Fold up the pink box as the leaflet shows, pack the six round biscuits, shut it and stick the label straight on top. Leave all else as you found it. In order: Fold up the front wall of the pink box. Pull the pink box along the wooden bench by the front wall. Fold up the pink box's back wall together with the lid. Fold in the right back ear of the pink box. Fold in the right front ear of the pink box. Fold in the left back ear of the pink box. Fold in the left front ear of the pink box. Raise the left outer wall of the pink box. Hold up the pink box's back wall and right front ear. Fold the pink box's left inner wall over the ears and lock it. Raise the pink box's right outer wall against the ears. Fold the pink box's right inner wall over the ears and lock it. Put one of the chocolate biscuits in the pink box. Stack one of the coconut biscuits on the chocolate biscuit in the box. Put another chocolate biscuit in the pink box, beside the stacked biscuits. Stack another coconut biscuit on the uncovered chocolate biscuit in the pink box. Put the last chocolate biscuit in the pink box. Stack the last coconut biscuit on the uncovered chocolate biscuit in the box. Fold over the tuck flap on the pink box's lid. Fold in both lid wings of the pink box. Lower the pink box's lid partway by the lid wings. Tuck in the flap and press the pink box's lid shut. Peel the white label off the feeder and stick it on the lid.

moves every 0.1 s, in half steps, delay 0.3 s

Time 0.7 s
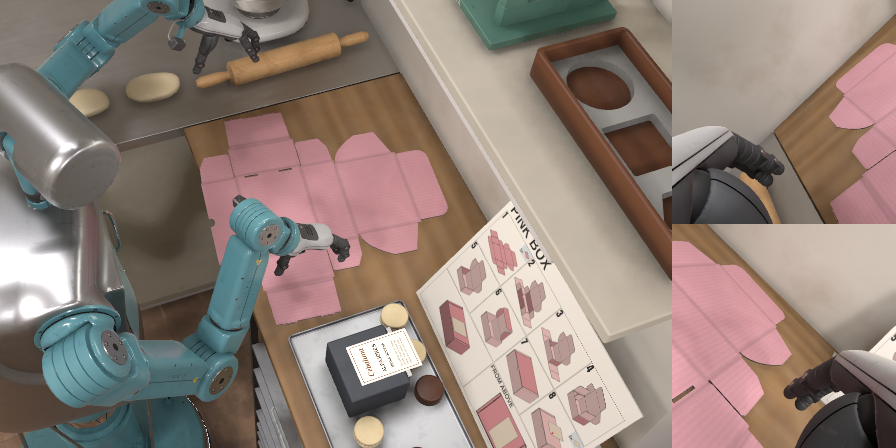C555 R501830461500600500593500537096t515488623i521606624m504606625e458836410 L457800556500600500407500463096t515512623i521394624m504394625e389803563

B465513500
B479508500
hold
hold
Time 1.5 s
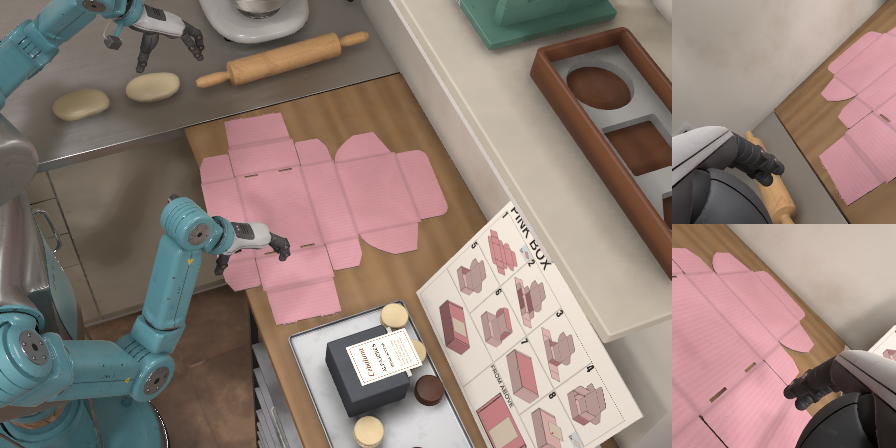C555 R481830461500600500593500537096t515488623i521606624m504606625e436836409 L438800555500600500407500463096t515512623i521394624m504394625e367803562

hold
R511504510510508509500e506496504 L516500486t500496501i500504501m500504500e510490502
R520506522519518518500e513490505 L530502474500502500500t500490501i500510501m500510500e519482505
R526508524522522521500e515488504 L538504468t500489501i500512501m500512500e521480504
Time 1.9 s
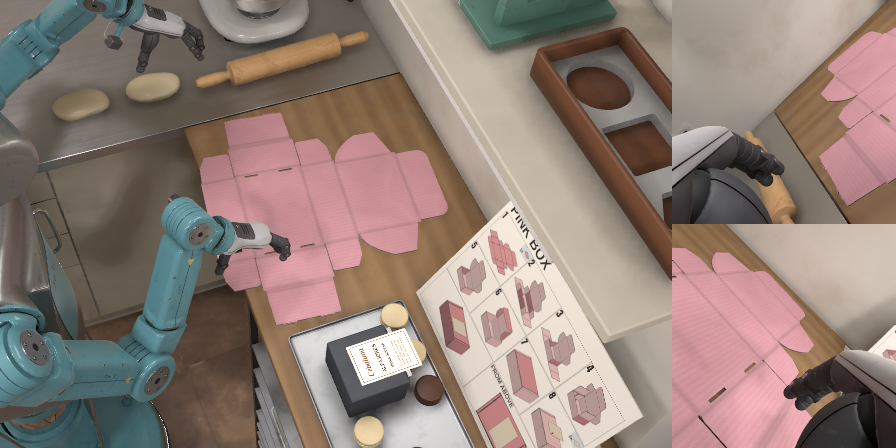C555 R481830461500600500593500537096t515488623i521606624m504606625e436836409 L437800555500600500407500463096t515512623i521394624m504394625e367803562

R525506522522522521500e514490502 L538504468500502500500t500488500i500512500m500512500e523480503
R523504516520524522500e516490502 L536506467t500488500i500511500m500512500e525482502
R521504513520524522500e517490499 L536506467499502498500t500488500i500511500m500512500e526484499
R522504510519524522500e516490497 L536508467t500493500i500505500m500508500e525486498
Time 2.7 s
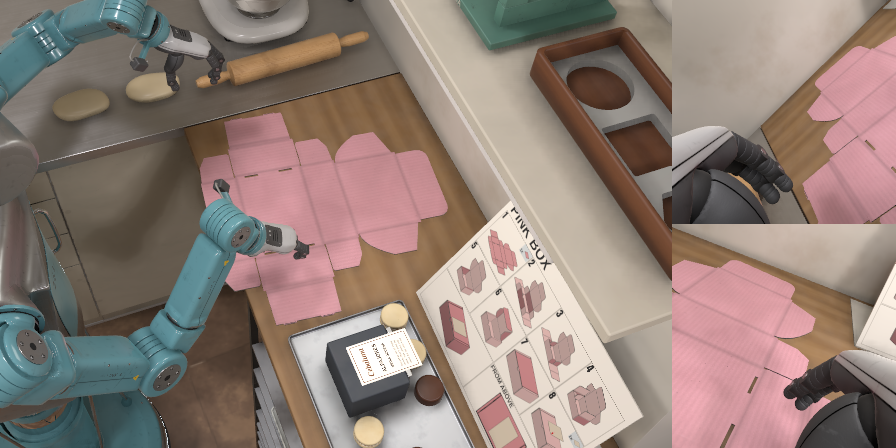C555 R489832469475592531597523510096t515488623i521606624m504606625e443831410 L452802543499600500407500465058t515489624i521417626m504417625e377796563

R521502502515526524500e516490493 L535514469t500499500i500502500m500502500
R522502499514526522500e516492491 L534516468500504500500t500494500i500505500m500503500
R523502498514526522500e517492488 L534518468t499506500i500497500m500500501
R523500498514526522500e517492488 L533520470
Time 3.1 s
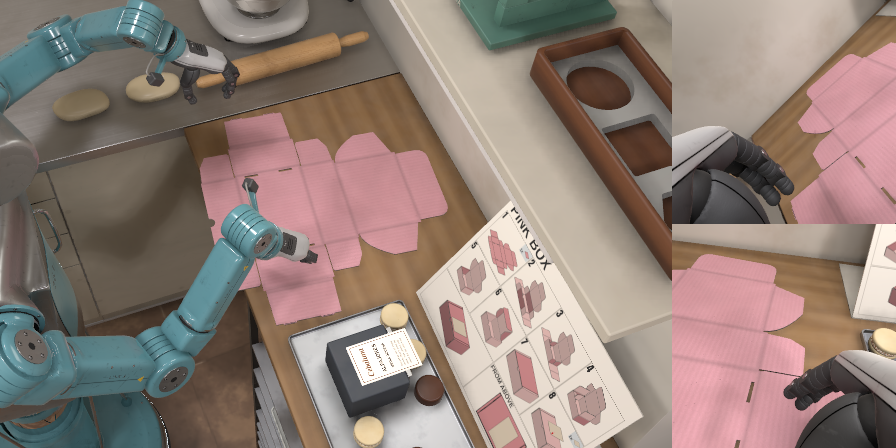C555 R493832470467582546592539495096t515488623i521606624m504606625e446829409 L459805536500600500406500466043t516480624i521424625m504421625e385798560

R523500497514526522500e517492488 L532522468499502498500t500504500
R522498495513526525500e516492486 L530522469
R523498492513528525500e516492486 L530524469500502500500
R523498492512528523500e515492485 L528526470
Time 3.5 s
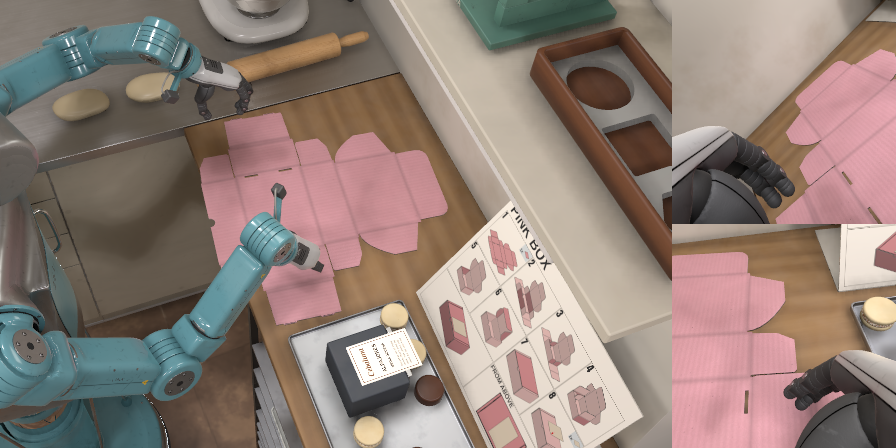C555 R498832471465571561582555483096t515488623i521606624m504606625e450827407 L466809530500600500405500467049t515485624i521421625m504421626e392800556

R523498492512526523500e515492485 L529526472500502500500
R524496489512526523500e515490485 L525530473
R524496489511528524500e515492485 L525532472500502500500
R524496489511528524500e514492483 L524534474
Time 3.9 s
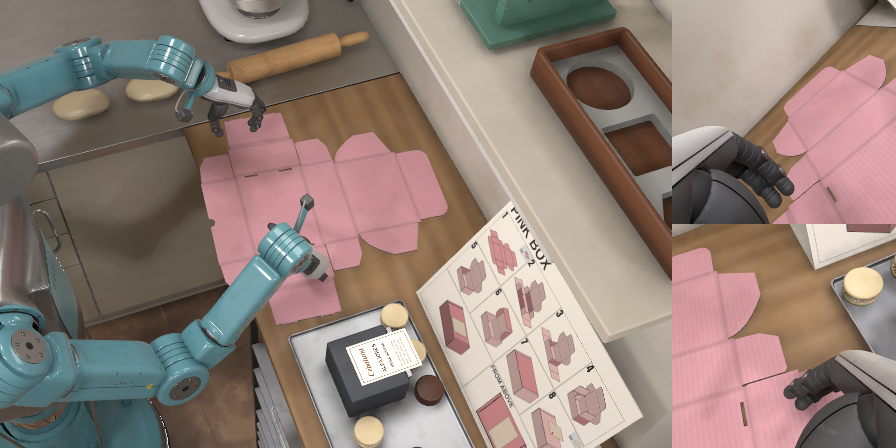C555 R503831470467557575565572474096t515488623i521606624m504606625e453825404 L473815523499600500405499469050t515486624i521421625m504421626e397802552

R524498489511528524500e514492483 L524536476499502498500
R526496489512526523500e513490481 L522538475499502498500
R525494487511526524500e515490480 L520538476
R525494487511528524500e515490480 L516540477500502500500
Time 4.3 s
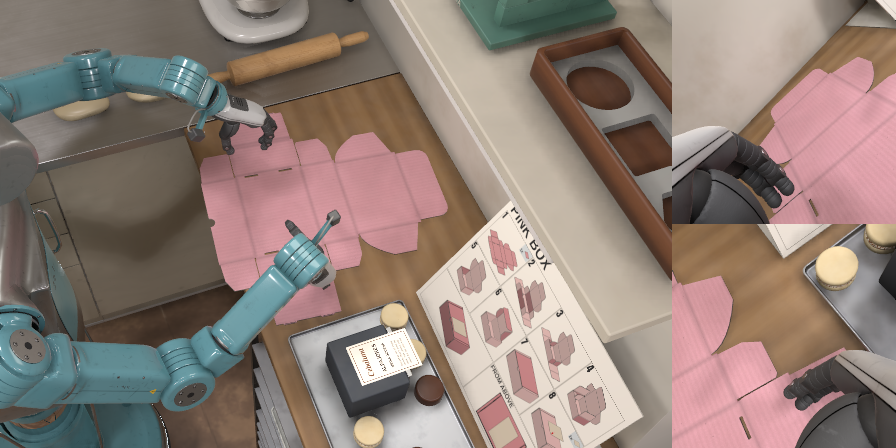C555 R508829468473547584547582469096t515488623i521606624m504606625e456824400 L478821518499600500405499470050t515486624i521421625m504421626e400805548

R526494484511528524500e513490481 L515542480502504499500
R526492484511526524500e513490481 L515542480
R526492484511526526500e513488481 L513542481500502500500
R526492484511526526500e513488479 L510544483e497528479
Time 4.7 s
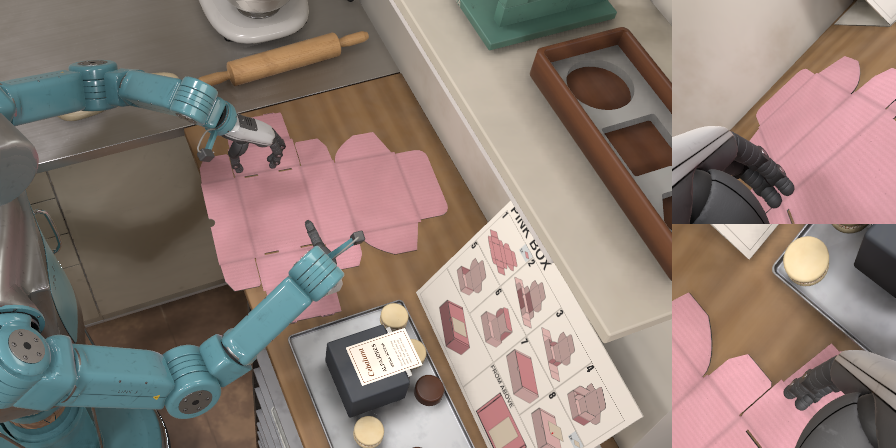C555 R513828466483536592526591468096t515488623i521606624m504606625e459821396 L481830514500600500404500471050t515486624i521421625m504421626e401809544

R524490485511524524500e513488479 L508544483
R515494489506516515500 L506546484499502498500
R507498495 L507544486
L505528491500502500500
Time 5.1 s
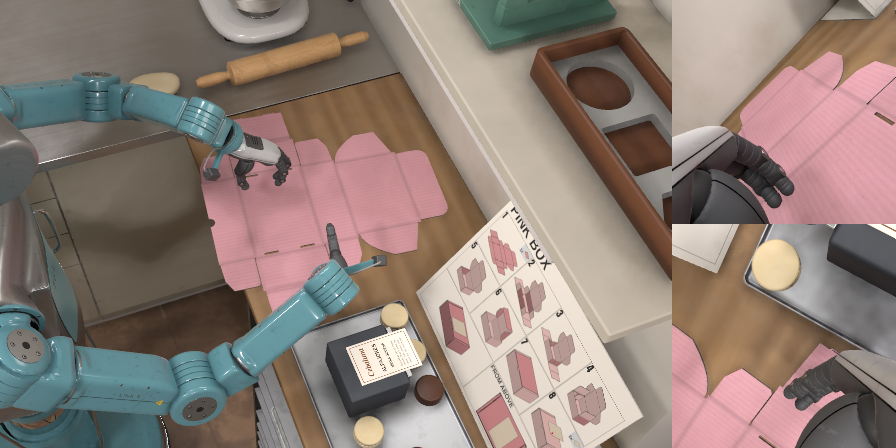C555 R519826463495527596503596473096t515488623i521606624m504606625e462819392 L484839510500600500404500472050t515486624i521421625m504421626e401814540

hold
hold
hold
L499504503497500499500
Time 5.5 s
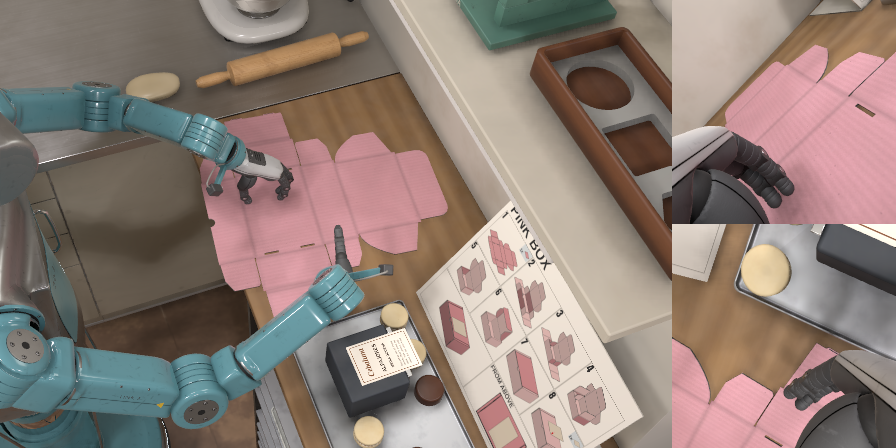C555 R520825462497526597500597474096t515488623i521606624m504606625e463819392 L485845508500600500404500474050t515486624i521421625m504421626e401817538

L501510502495500498500
L501514502495500498500
L501514502495500498500
L501514502494500496500
L503512501494500496500
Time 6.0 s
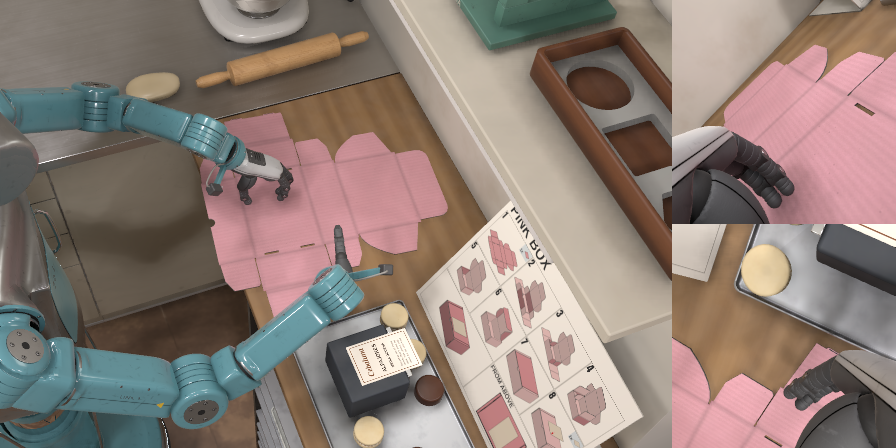C555 R520825462497526596500597474096t515488623i521606624m504606625e463819392 L485846508501600498404500474050t515486624i521421625m504421626e400818539

L502510499
L500508500
L500506500
L498508501
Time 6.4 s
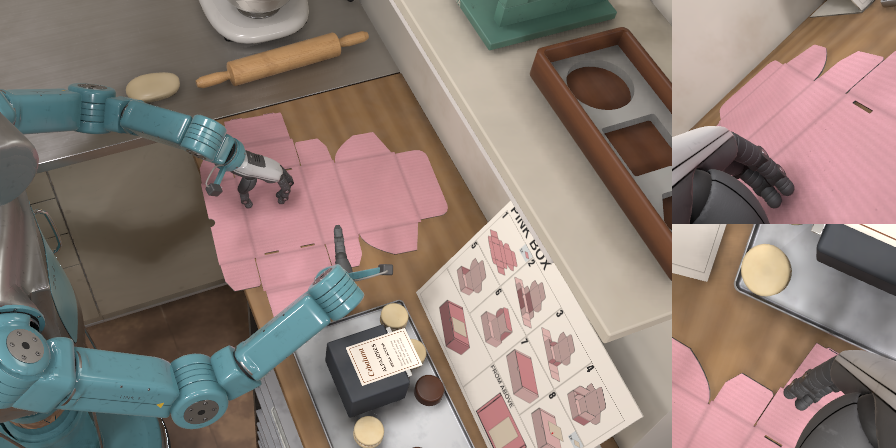C555 R520825462497526596500597474096t515488623i521606624m504606625e463819392 L485849508503600494404501474050t515486624i521421625m504421626e398819539

hold
Lm500499500
hold
hold
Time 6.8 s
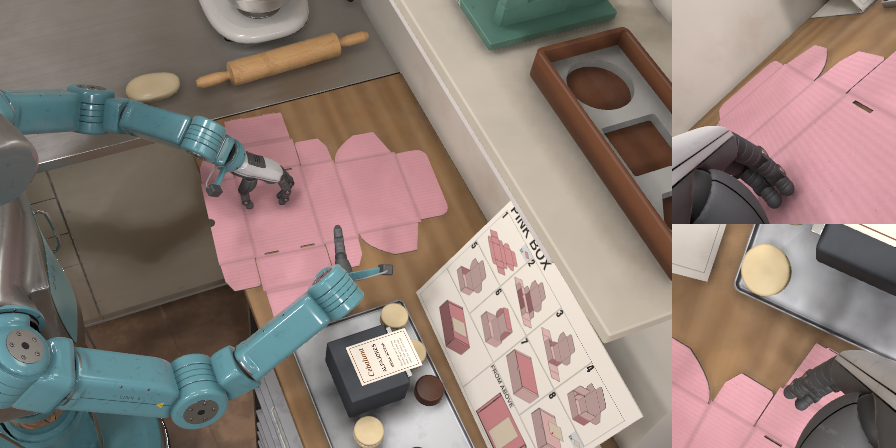C555 R520825462497526597501597474096t515488623i521606624m504606625e463819392 L485849508503600494404502474050t515486624i521421625m504421625e397819539

L489506496499498503500
L480506494
L474506492498496501500m499501500
L473506492
L473506494501496502500
L473506494501496502500m500502500
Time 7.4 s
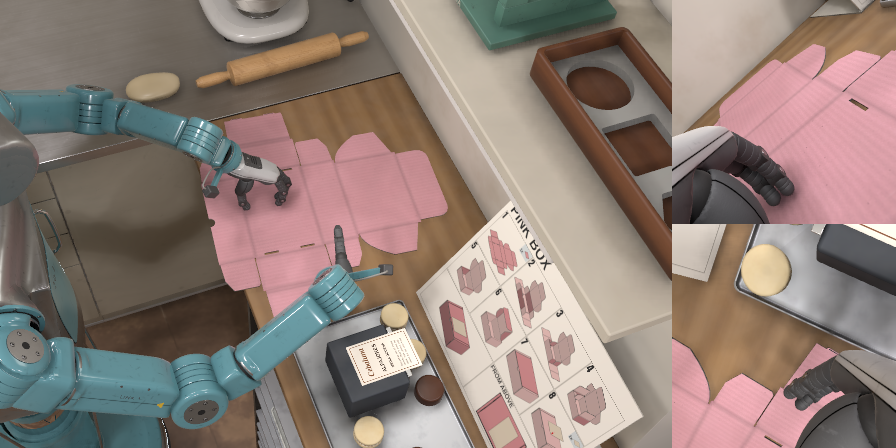C555 R520825462497526597500597474096t515488623i521606624m504606625e463819392 L482849507504600494404502472051t515485624i521421625m504419625e396820539

L473506492499496503500
L473506492499496503500m500502500
L474506492
L474506492501496502500t499502500m501502500
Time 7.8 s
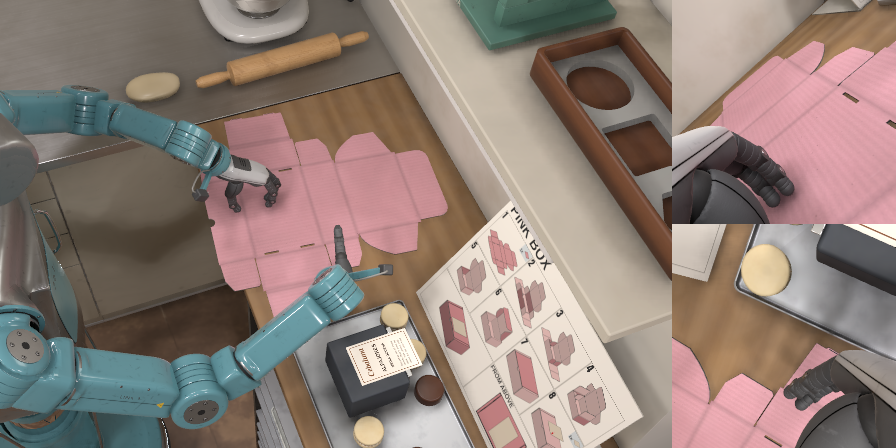C555 R520825462497526597500597474096t515488623i521606624m504606625e463819392 L477849505504600494405501469050t515485624i521421625m504420625e393822540

L474506492
L474506492499496503500t499502501m501502501e487502506
L473506492499496503500t500503501
L473506492500496500500m500502501
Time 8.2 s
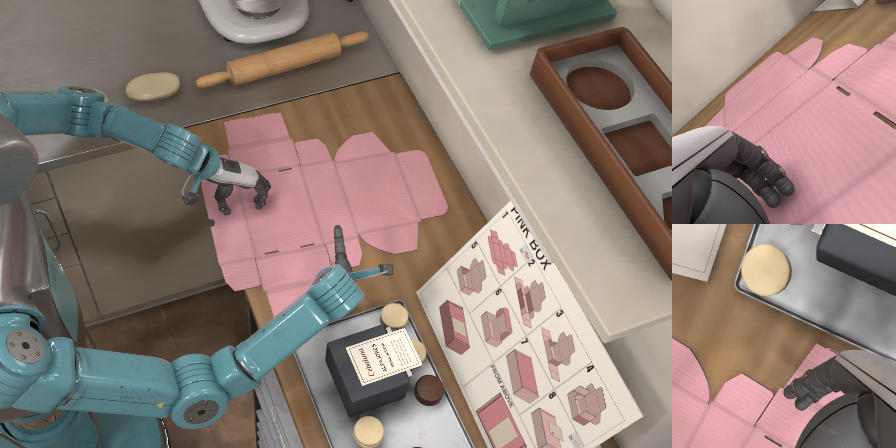C555 R520825462497526597500597474096t515488623i521606624m504606625e463819392 L472849504504600494406502467049t515485624i521421625m504420625e391823540

L473506492501496502500t501500500
L473508492499496503500m499503500
L474508490
L474506492501498502500m499501499
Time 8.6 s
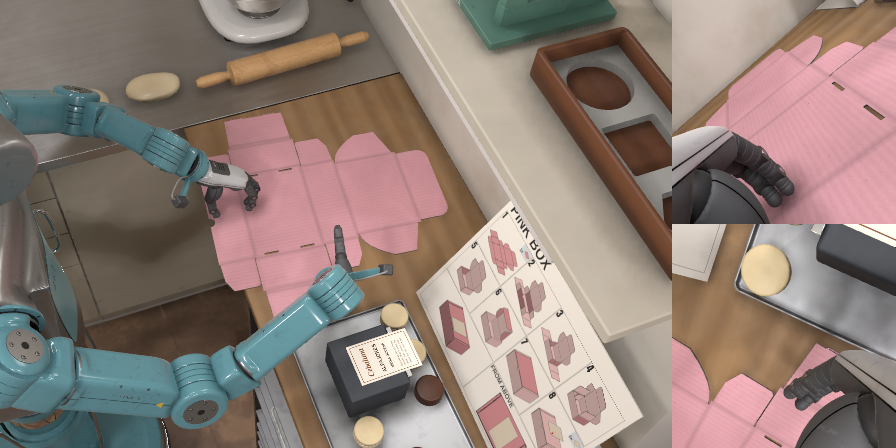C555 R520825462497526596500597474096t515488623i521606624m504606625e463819392 L467849502504600494407502464050t515485625i521421625m505421626e388824541

L482506495501498502500
Lm500501499
hold
Lt499501499
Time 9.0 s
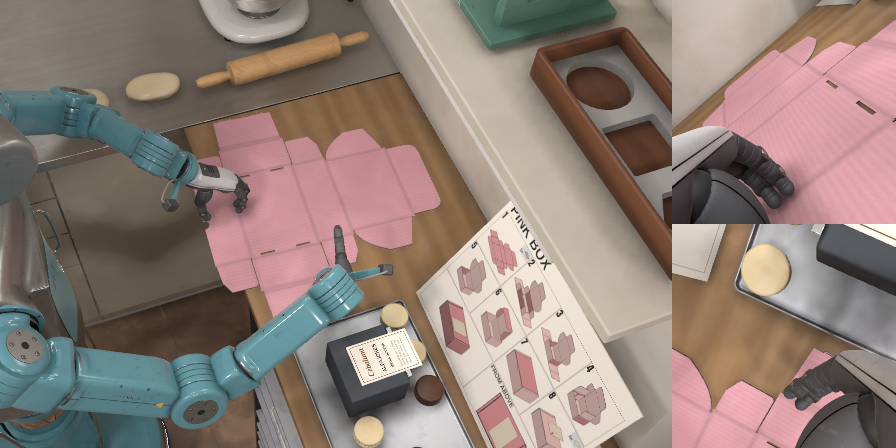C555 R520825462497526597500597474096t515488623i521606624m504606625e463819392 L463849501504600494407501463050t516485625i521421625m504420625e386825541

hold
L504498500
L518482505501502502500t499501500m501502500
L533474510503504501500m501501500
L542480512505504502500t500500501m500499500
L548492514
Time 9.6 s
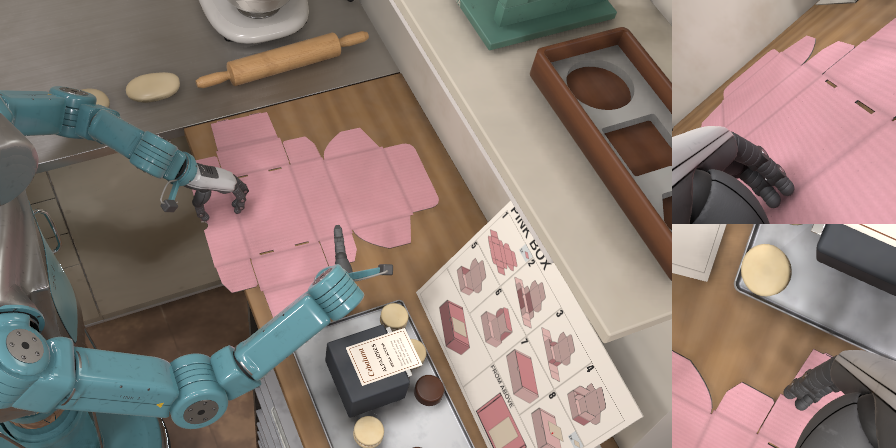C555 R520825462497526596500597474096t515488623i521606624m504606625e463819392 L464849501503600494407501463050t515486624i521421625m504421625e388824541

L550496515503502501500t500499500
L551498517503504501500
L550502515504504500500
L550504515504504500500
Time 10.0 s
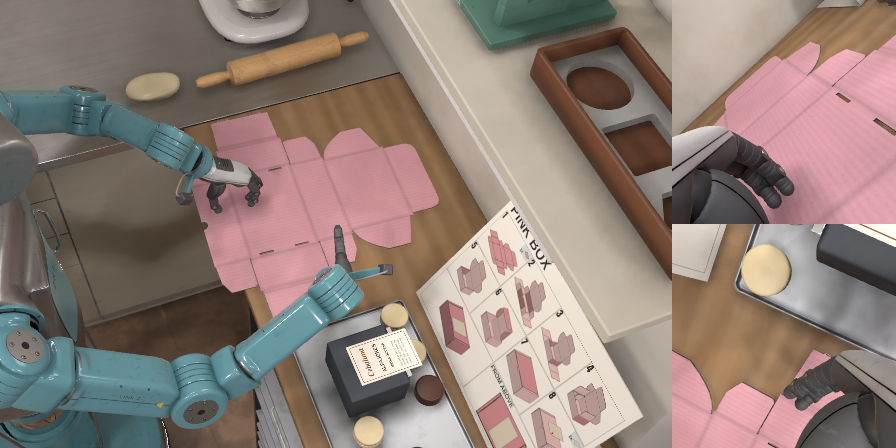C555 R520825462497526596501597474096t515488623i521606624m504606625e463819392 L473845504502600497406500465051t515487625i521421625m504421625e395821539

L552506514503504501500
L541506513503502501500
hold
hold
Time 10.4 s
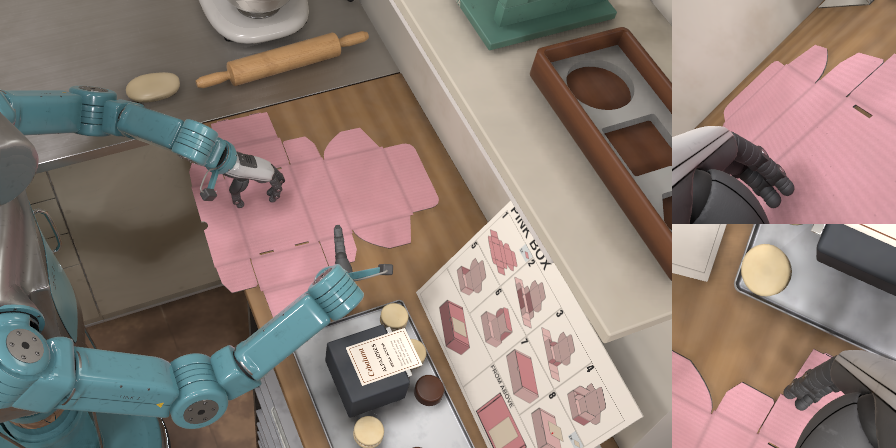C555 R520825462497526596501597474096t515488623i521606624m504606625e463819392 L485846508500600499405500468050t515486624i521421625m504421625e401818537

hold
L500500500
hold
hold
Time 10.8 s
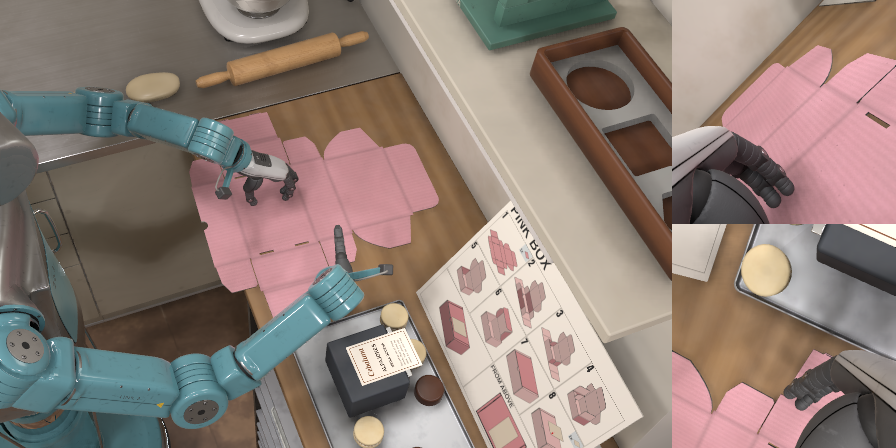C555 R520825462497526596501597474096t515488623i521606624m504606625e463819392 L487846509500600500405500468050t515486624i521421625m504421625e402818536

Lt500501500i500498500m500501500
Lt500506501i499492501m500510497
Lt500516501i497483501m501528479
Lt500521500i495481500m502534460
Lt500520498i495482498m502523460
Lm501509473
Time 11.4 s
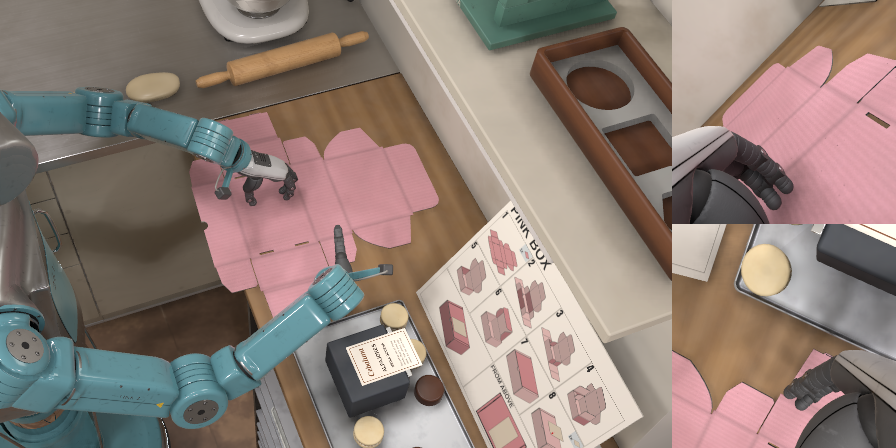C555 R520825462497526596500597474096t515488623i521606624m504606625e463819392 L487846509500600500405500468054t515492625i520413626m504433620e402818536

Lm501502486
Li500498499m500501493
Lm500500496
hold
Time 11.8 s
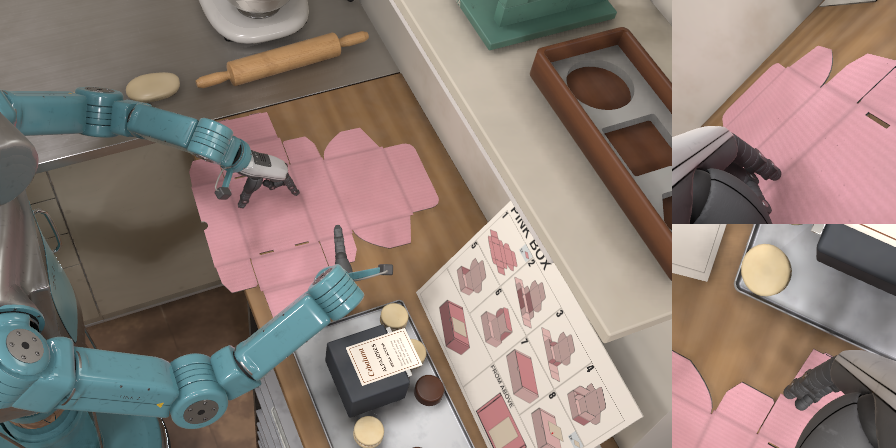C555 R520825462497526596500597474096t515488623i521606624m504606625e463819392 L487846509500600500405500468070t515511623i515397624m506456578e402818536

hold
hold
L500504500
L500510500e500496504
L500512500
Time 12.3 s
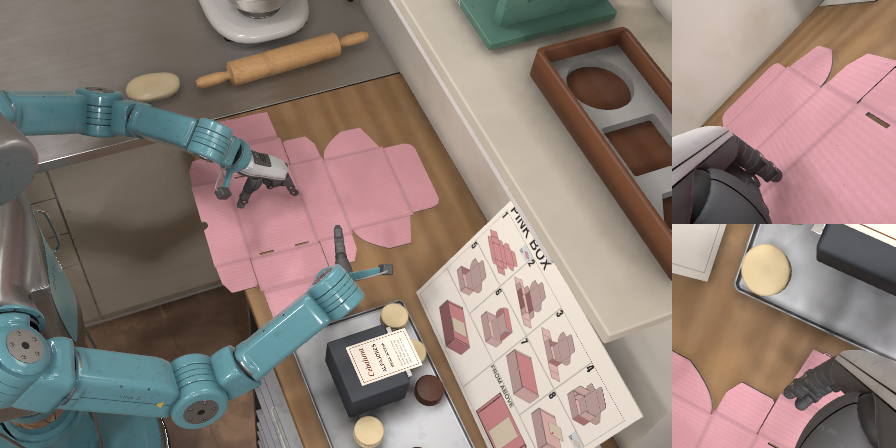C555 R520825462497526596500597474096t515488623i521606624m504606625e463819392 L487846509500600500405500468069t515512623i516399625m506456574e402818536

L501512502
L501512502
L500512500499500503500
hold
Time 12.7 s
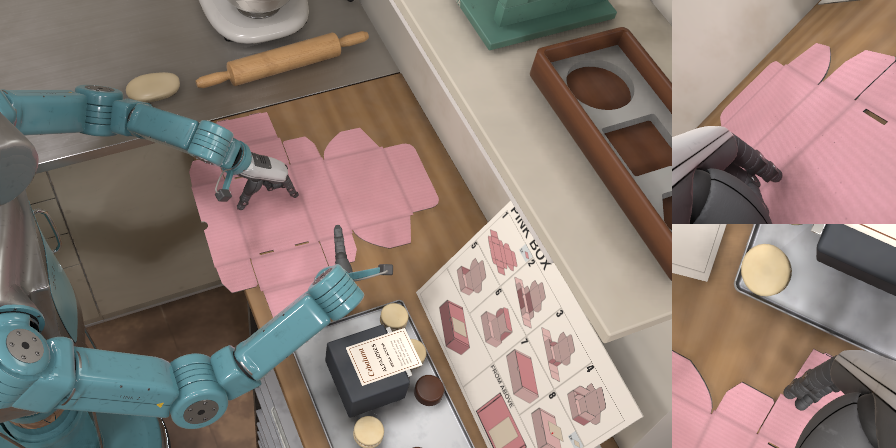C555 R520825462497526596500597474096t515488623i521606624m504606625e463819392 L487848509500600500405500468069t515512623i516399625m506456574e402817537

hold
Li500495498
Li500494498
Li500494498
Li500494498
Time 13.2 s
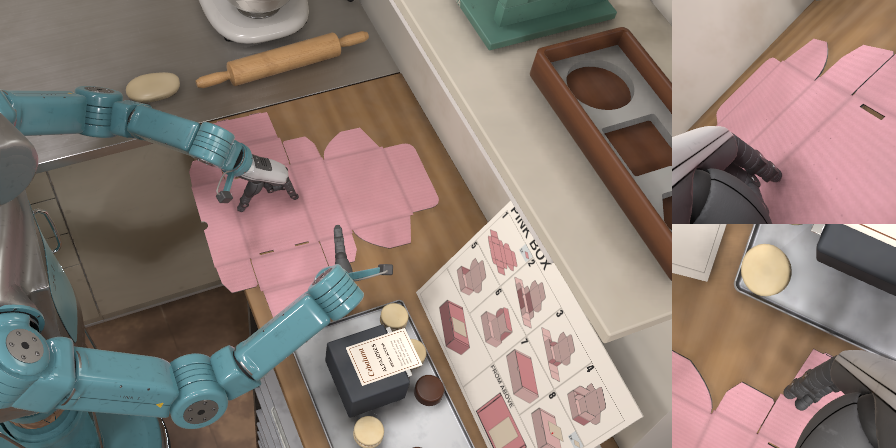C555 R520825462497526596500597474096t515488623i521606624m504606625e463819392 L487850509499600500405499468070t515512623i515398625m506456574e402818536

L496500500
L488500497
L482500495500498500500i500501501
L479500492i500502501
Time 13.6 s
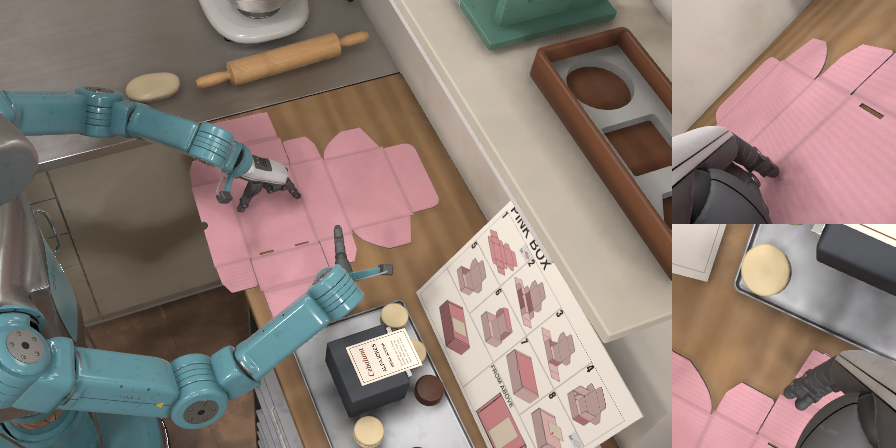C555 R520825462497526596500597474096t515488623i521606624m504606625e463819392 L487850509499600500405499468073t515512623i515392623m506456574e402818536

L482500493500498500500i500502501
hold
hold
hold
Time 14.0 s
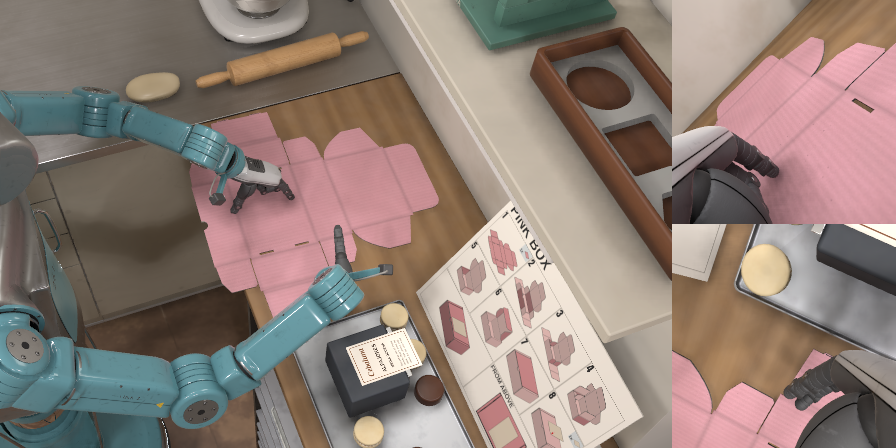C555 R520825462497526597500597474096t515488623i521606624m504606625e463819392 L483850507499600500406499467072t515512623i515393623m506456574e399819537

hold
L500504500501502497500
L499506498501504497500i500501500
hold
hold
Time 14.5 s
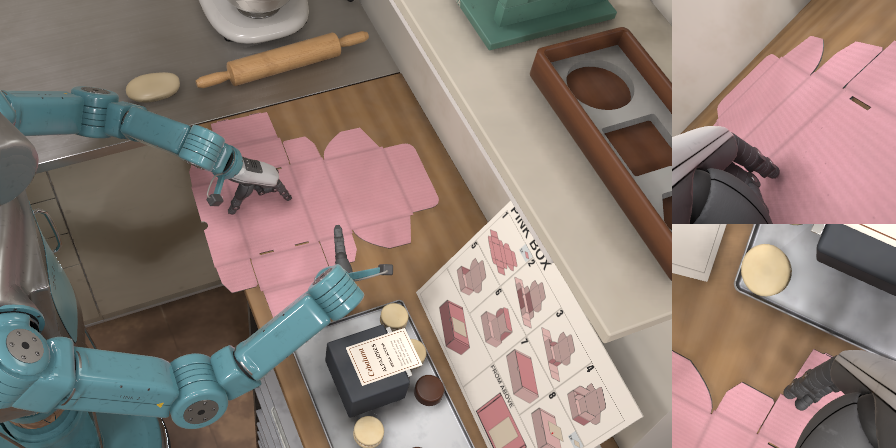C555 R520825462497526596500597474096t515488623i521606624m504606625e463819392 L483850507500600500405500467072t515512623i515394624m506456574e399819537

Lt501500500
Li501497499
hold
L493506499i501496499
L485504496500498500500
L480504494i500497499
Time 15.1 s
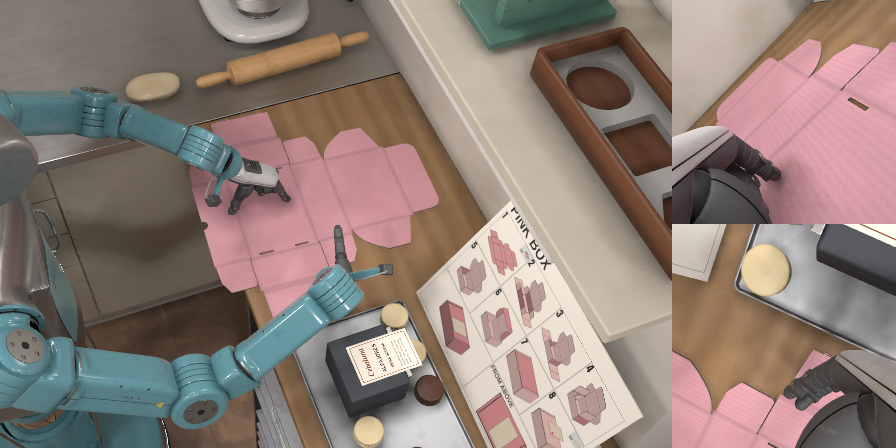C555 R520825462497526596500597474096t515488623i521606624m504606625e463819392 L483850507500600500405501468071t515513623i515396624m506456574e399820537

L477504493
L482504493500498500500i499501500
hold
hold
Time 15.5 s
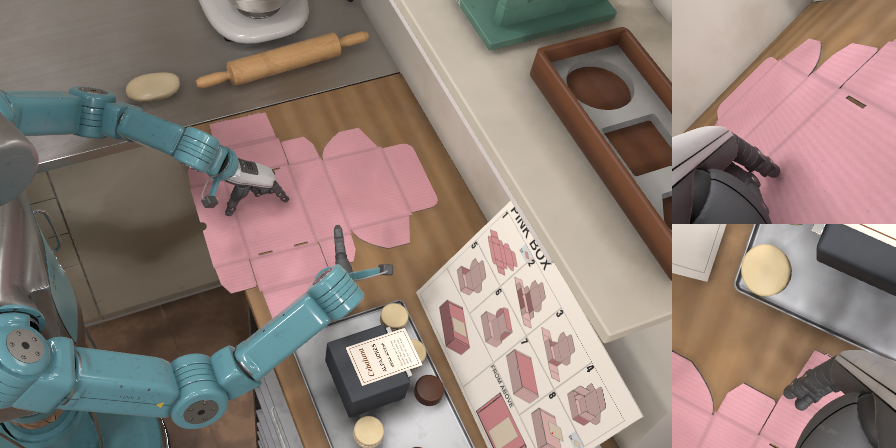C555 R520825462497526597500597474096t515488623i521606624m504606625e463819392 L480850506500600500405501468072t515511623i516393623m506456574e397821538

Lt500502499
hold
hold
hold
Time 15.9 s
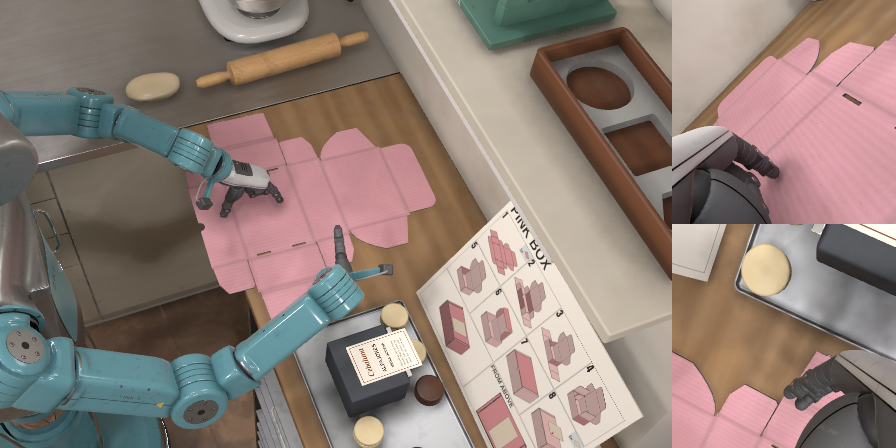C555 R520825462497526596500597474096t515488623i521606624m504606625e463819392 L479850506500600500406500467072t515511623i515394623m506456574e396821538

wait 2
Lt501501499
Li501501501
Lt501500499
Lt502499500
Lt503497501
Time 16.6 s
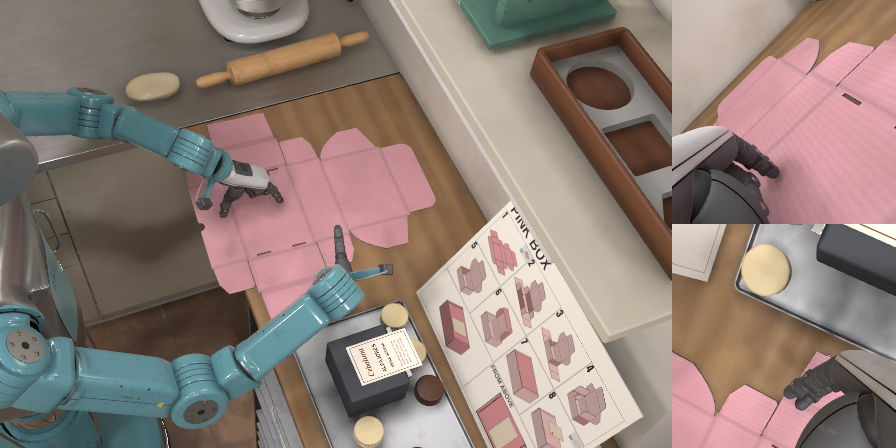C555 R520825462497526596500597474096t515488623i521606624m504606625e463819392 L478850505500600500406500467072t515512622i515394623m506456574e396821538

Lt503495502
Lt502494502
hold
Lt501495501i500502500
hold
